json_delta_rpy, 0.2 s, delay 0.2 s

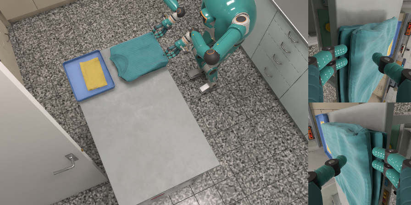R 504 -93 78, 82 0 -57, -57 0 -82, 41, tips 0 -30 145, 12 28 147, -12 28 147. L 501 103 76, 82 0 -57, 57 1 82, 40, tips 0 29 146, 12 -28 147, -12 -28 147. Base. Camera 1048 1080 1794, -16 -37 -92, -90 43 -1

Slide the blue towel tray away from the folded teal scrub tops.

{"right": {"position": {"x": -0.7, "y": -0.2, "z": -0.1}, "grip": 0.35}, "left": {"position": {"x": -0.6, "y": 0.1, "z": 0.2}, "grip": 0.35}}
